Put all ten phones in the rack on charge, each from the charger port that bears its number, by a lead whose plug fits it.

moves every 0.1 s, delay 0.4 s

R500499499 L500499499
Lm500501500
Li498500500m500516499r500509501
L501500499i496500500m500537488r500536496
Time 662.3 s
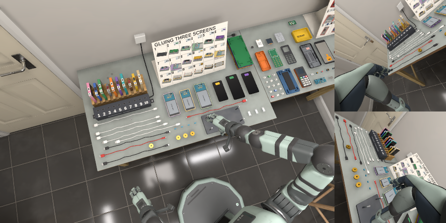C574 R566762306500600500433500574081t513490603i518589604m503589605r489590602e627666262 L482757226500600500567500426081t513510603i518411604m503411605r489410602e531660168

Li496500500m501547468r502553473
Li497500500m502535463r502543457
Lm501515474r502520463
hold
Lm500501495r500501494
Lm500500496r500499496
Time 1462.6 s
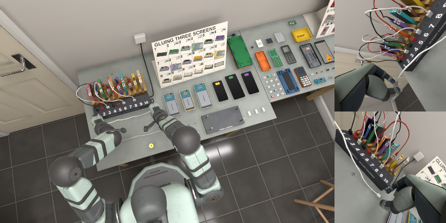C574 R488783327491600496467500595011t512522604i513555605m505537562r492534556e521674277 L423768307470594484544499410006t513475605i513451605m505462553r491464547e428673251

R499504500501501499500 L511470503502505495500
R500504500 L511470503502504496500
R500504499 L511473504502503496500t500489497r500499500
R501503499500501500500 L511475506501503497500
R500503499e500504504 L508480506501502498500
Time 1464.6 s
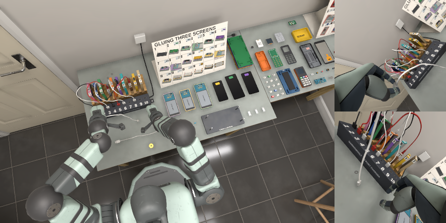C574 R483794329493600499462499593011t512522604i513555605m505537562r492534556e517684286 L435738311486599496528500404005t512475605i513451605m505462553r491463547e422665231

R483511494502491501500
R483509492
R485507490e495510504
R488504490 L500499499
R492502492e502506505
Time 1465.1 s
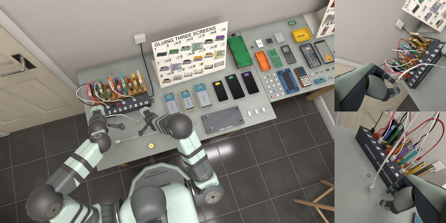C574 R474802327492600500448496585011t512522604i513555605m505537562r492534556e517691291 L435738311486599496528500404005t512475605i513451605m505462553r491463547e422665231

hold
hold
hold
R500499499500499500500
hold
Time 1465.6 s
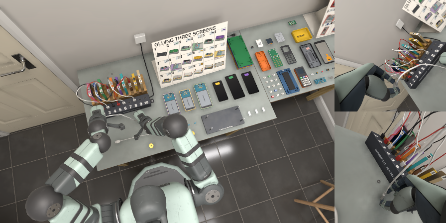C574 R467805323492600501444495583011t512522604i513555605m505537562r492534556e514695293 L435738311486599496528500404005t512475605i513451605m505462553r491463547e422665231

hold
R501500499
hold
hold
R500500499500502501500
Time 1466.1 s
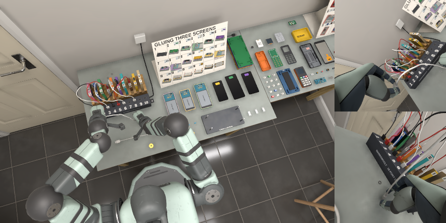C574 R467805323492600501444495582011t512522604i513555605m505537562r492534556e514695293 L435738311486599496528500404005t512475605i513451605m505462553r491463547e422665231

R500500499501503501500
R500500498501504501500
R501499498501504501500e501503503
hold
hold
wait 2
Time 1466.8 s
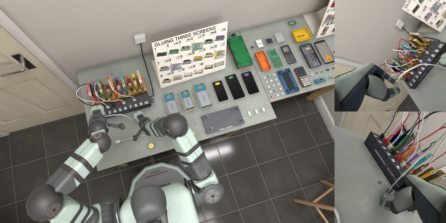C574 R466805323490600502447493585011t512522604i513555605m505537562r492534556e513696293 L435738311486599496528500404005t512475605i513451605m505462553r491463547e422665231

Rt500502500i500498500
Rt500505500i500495500
hold
Rt500505500i500495500
Rt500504500i501495500
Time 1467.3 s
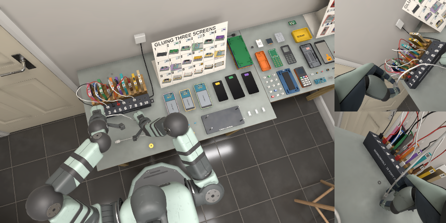C574 R467805323490599502449493585011t512523604i513555605m505537562r492534556e514696294 L435738311486599496528500404005t512475605i513451605m505462553r491463547e422665231

Rt500504500
Rt501503499i501496499
Rt501507497i501492497m500500497r500500498
Rt501508497i501491496
Rt500510497i501491497r500500497
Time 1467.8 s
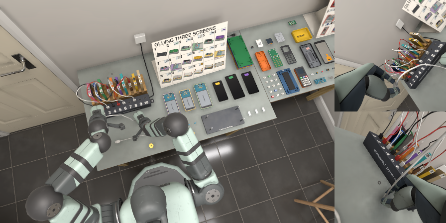C574 R467805323490599502449493585003t512528605i513550606m505537562r492534556e514696294 L435738311486599496528500404005t512475605i513451605m505462553r491463547e422665231

Rm500500497
Rt501510497r500500498
Rm500500497r500500498
hold
Rm500500498r500500498
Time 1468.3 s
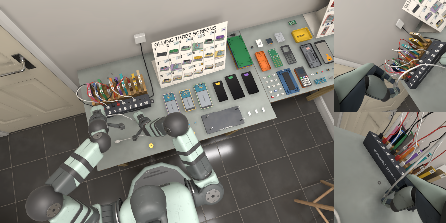C574 R467805323490599502449493585002t512529604i513549605m505537559r492534553e514696294 L435738311486599496528500404005t512475605i513451605m505462553r491463547e422665231

hold
R500495499500501500500m500500498r500500498 L499501499501499499500
R500490500500501501500 L497502499502498498500
R501484500499502502500m500500498r500501498 L494502499503496496500
R502480501498502503500 L494502499504494495500
R503477503498502503500 L495503499505493494500
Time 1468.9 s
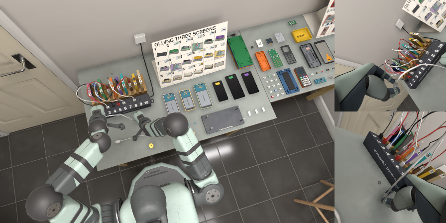C574 R467805323490599502449493586002t512529604i513549606m505537556r492534550e514696294 L435738311486599496529500404005t512475605i513451605m505462553r491463547e422665231

R503478503498503503500 L496504500506492493500t500489497
R505479504498503503500t502509498m500501499r500501499 L497504500506492493500
R507480504498503503500 L497505499505492493500
R509481506498503503500 L498505499506492493500
R509482506498503503500 L498505499506492493500
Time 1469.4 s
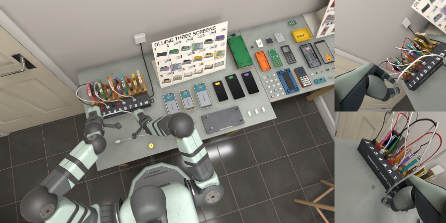C574 R467795324485599500453493588002t512529604i513549606m505537554r492535547e520689292 L432740312496600503539504408005t511475604i513451605m505462553r491463547e416666230

R508482507498502503500 L498505499506492493500
R507482508498502503500 L499505499505492493500
R506481508498503503500 L499505499505492493500
R505480507498503503500 L500506500506492494500
R504478506498503503500 L501507501506492494500
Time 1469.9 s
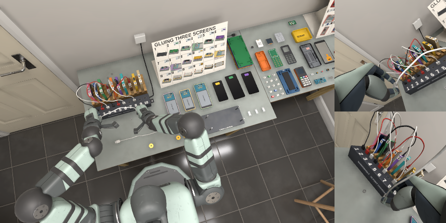C574 R470786327481598497457494590002t513529605i513549606m505538553r492536547e526684291 L430742312507599513551507415005t510475604i513451605m505462553r491463547e413668229

R504476507498503504500 L503508502506492493500
R503475508498503504500 L505509503505492493500
R502475508498503503500 L506509504506492493500
R501475509498503503500 L507509505506492493500t503489497i502509497
R501475510499503503500 L508509505506492493500
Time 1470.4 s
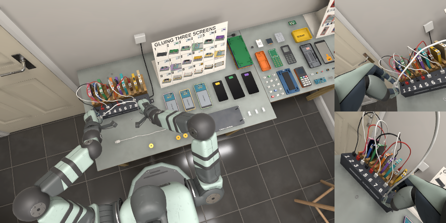C574 R472776331475597495462495592002t513529605i513549606m505538553r492536547e534679289 L430746313516596524564509424005t510474604i513451605m505462553r491463547e410670230

R501474511499503503500 L509510506505492493500
R500475511498503503500 L509511507505493493500
R499476511498503503500 L509512508506493494500e506508520
R497477512498502503500 L510513509506493494500
R493477513499502502500 L511516511504494495500
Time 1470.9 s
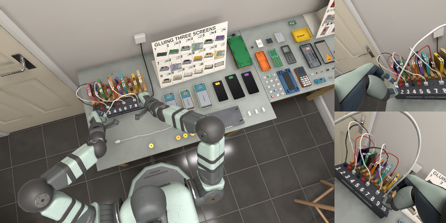C574 R473763336469595493467496594002t513529605i513549606m505538553r492536547e541675285 L434751316524590536575507435005t511474604i514451605m505462553r491463547e411671235

R489476515499502502500 L512518514503495496500
R486476516499502502500 L513520516503495496500
R484478516499501502500t500509497i502490497 L512520516504495496500
R483481517499501502500 L511517513504496496500
R483485518499502502500 L509513510503496496500
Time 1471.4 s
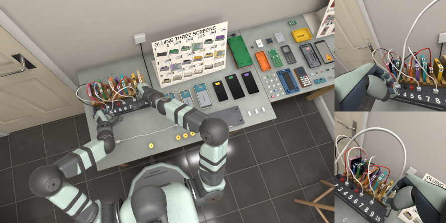C574 R469750344464593492472498596002t513529605i513549606m505538553r492536547e543673283 L439759323528584547584503445005t511474604i514451605m505462553r491463547e417676248

R483490519 L507506506502497498500
R483494520 L505501504
R484497523 L504498502t504489497
R484499524 L504498502
R483499524 L503498501
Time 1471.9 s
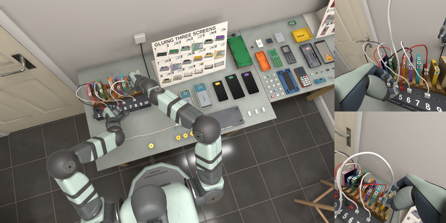C574 R461741353461592491475499597002t512529604i514549606m505538553r492536547e536676286 L444767330529579554588500452005t511474604i514451605m505462553r491463547e424682258

R482499524 L502498501
R481502525 L500497501
R481505526 L500496502
R484509522
R487511515 L500499500t500489497
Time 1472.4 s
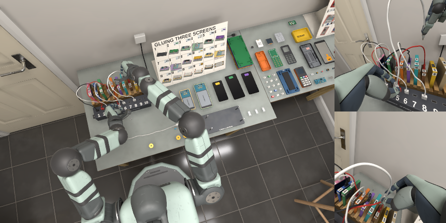C574 R453741365461592491475499597002t512529604i514549606m505538553r492536547e527684291 L446766332529579554588501452005t513475605i514451605m505462553r491463547e426682259

R492515507 L501504499
R496519503t503509497 L502508498
R499518500 L502509498
R501515499 L501508498
R502508499 L501505498
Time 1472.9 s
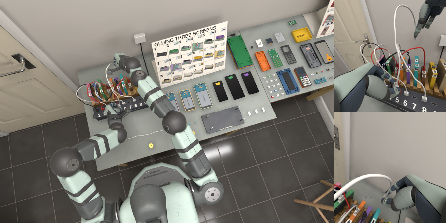C574 R444745376461592490475499597002t512529604i514548606m505538553r492536547e513703296 L446766333529579554588501452005t513475604i514451605m505462553r491463547e425682259

hold
hold
hold
hold
hold
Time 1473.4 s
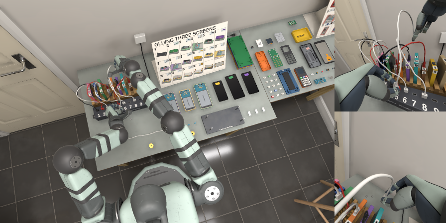C574 R443753377461592491475499597002t514529604i514548606m505538553r492536547e511708298 L446770332529579554588501452005t512474604i514451605m505462553r491463547e426684261

hold
R502499497
R502499496
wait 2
Rt500509498
hold
R502501498 L500500499
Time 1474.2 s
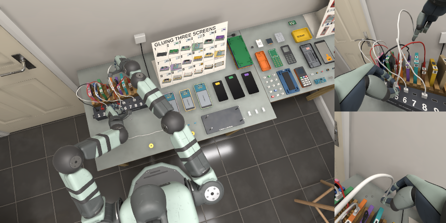C574 R443753377461592491475499597002t514529604i514548606m505538553r492536547e512707298 L446770332529579554588501452005t512474604i514451605m505462553r491463547e426684261

R502502498 L501502498
R503503498 L501503498
R503504498 L501503498
R503504497 L501503499
R502505497 L501503499500500499500t503489497
